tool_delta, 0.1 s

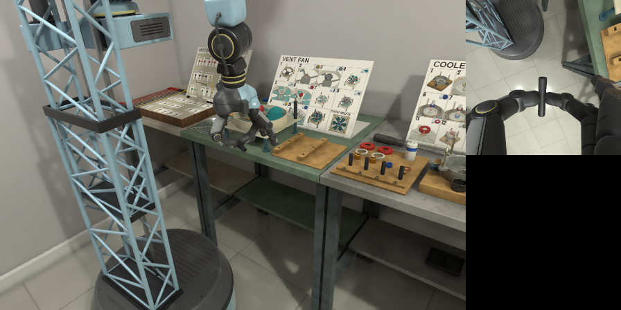R -12 366 797, 0 99 12, 92 -5 39, 6, tips 0 -17 158, 30 94 177, 0 12 160, -30 94 176. Camera 1322, -4 45 89, 100 8 0

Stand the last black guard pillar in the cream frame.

R502501478500500500494t500505498i500500500m500488493r500501500
